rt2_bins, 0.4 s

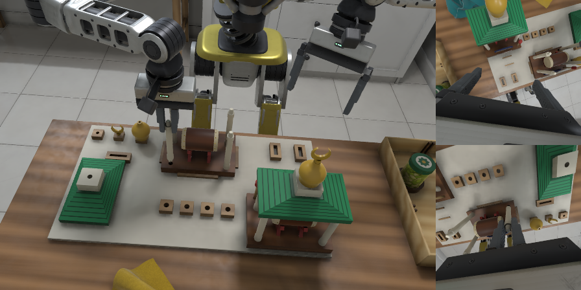R 415 -173 160, 0 0 -100, 0 -100 0, 15. L 395 129 257, 30 -17 -94, -50 -87 0, 110. Base. Camera 925 -79 701, -65 2 -76, -4 100 6

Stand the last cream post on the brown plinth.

0 129 129 125 128 128 128 255 128 128 128 128 128 128 1 128 128 128
